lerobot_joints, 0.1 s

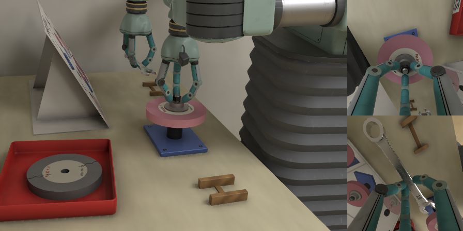R joints 87 50 -91 104 -126 106 71, 488 -272 123, 0 0 -100, -64 77 0, 9, tips 0 -5 145, 24 12 146, -4 3 145. L joints 88 14 -93 110 -127 106 88, 406 -3 125, 0 0 -100, 91 42 0, 27, tips 0 22 147, 19 -10 147, -19 -11 147. Torso joints 429. Base. Camera 590 954 493, -17 -90 -40, -99 16 6
{"right_j1.pos": 86.8, "right_j2.pos": 50.0, "right_j3.pos": -91.2, "right_j4.pos": 104.3, "right_j5.pos": -126.4, "right_j6.pos": 105.6, "right_j7.pos": 71.4, "right_grip.pos": 7, "right_thumb_x.pos": 0.0, "right_thumb_y.pos": -5.4, "right_thumb_z.pos": 144.9, "right_index_x.pos": 24.4, "right_index_y.pos": 12.4, "right_index_z.pos": 145.9, "right_middle_x.pos": -4.5, "right_middle_y.pos": 3.0, "right_middle_z.pos": 145.4, "left_j1.pos": 87.8, "left_j2.pos": 14.2, "left_j3.pos": -93.1, "left_j4.pos": 110.3, "left_j5.pos": -127.0, "left_j6.pos": 105.9, "left_j7.pos": 87.6, "left_grip.pos": 19, "left_thumb_x.pos": 0.0, "left_thumb_y.pos": 21.7, "left_thumb_z.pos": 146.8, "left_index_x.pos": 18.5, "left_index_y.pos": -10.4, "left_index_z.pos": 146.7, "left_middle_x.pos": -19.0, "left_middle_y.pos": -11.0, "left_middle_z.pos": 146.8, "t1.pos": 429.0, "forward.pos": 0.0, "left.pos": 0.0, "turn_left.pos": 0.0}

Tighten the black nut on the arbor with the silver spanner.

{"right_j1.pos": 86.9, "right_j2.pos": 50.0, "right_j3.pos": -91.3, "right_j4.pos": 104.2, "right_j5.pos": -126.4, "right_j6.pos": 105.6, "right_j7.pos": 71.3, "right_grip.pos": 11, "right_thumb_x.pos": 0.0, "right_thumb_y.pos": 14.8, "right_thumb_z.pos": 131.2, "right_index_x.pos": -5.2, "right_index_y.pos": -3.0, "right_index_z.pos": 128.2, "right_middle_x.pos": 22.2, "right_middle_y.pos": -13.1, "right_middle_z.pos": 121.5, "left_j1.pos": 83.2, "left_j2.pos": 13.9, "left_j3.pos": -87.7, "left_j4.pos": 110.2, "left_j5.pos": -134.0, "left_j6.pos": 114.3, "left_j7.pos": 125.1, "left_grip.pos": 19, "left_thumb_x.pos": 0.0, "left_thumb_y.pos": 21.0, "left_thumb_z.pos": 146.7, "left_index_x.pos": 18.6, "left_index_y.pos": -10.5, "left_index_z.pos": 146.6, "left_middle_x.pos": -19.0, "left_middle_y.pos": -11.1, "left_middle_z.pos": 146.9, "t1.pos": 429.1, "forward.pos": 0.0, "left.pos": 0.1, "turn_left.pos": 0.0}
